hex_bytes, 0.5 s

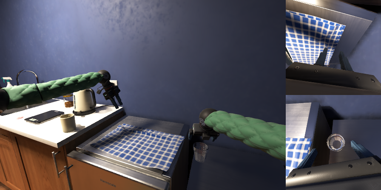R 305 430 701, 9 82 56, 99 0 -17, 110. L -172 281 896, 38 92 6, 42 -23 88, 38. Camera 591, -1 24 97, 100 4 0

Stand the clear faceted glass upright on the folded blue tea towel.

6E784094A8008008010007FB804805800800801A6B
